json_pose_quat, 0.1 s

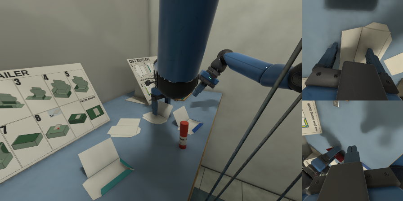R 534 -87 90, 22 50 -84, -34 -77 -55, 0. L 522 112 23, 0 0 -100, -42 91 0, 76. Base. Camera -87 327 321, 90 -24 -35, -26 -96 -2
{"right": {"position": [0.534, -0.087, 0.090], "rotation": [0.280, -0.938, 0.197, -0.058], "gripper": 0.000}, "left": {"position": [0.522, 0.112, 0.023], "rotation": [0.000, 0.213, -0.977, -0.002], "gripper": 0.076}, "base": [0.000, 0.000, 0.000]}

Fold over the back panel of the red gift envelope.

{"right": {"gripper": 0.005}, "left": {"position": [0.522, 0.112, 0.020], "rotation": [-0.001, 0.213, -0.977, 0.001]}}
